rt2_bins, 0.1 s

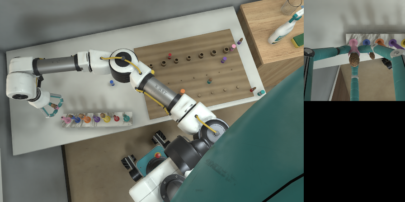R 553 203 203, -1 0 -100, -92 -40 0, 15, tips 0 -14 198, 12 7 199, -11 8 198. Base. Camera 91 1 1212, 20 -16 -97, -62 -79 0

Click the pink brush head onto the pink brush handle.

0 125 131 118 128 128 128 231 128 128 128 128 128 128 128 128 128 128 128 128
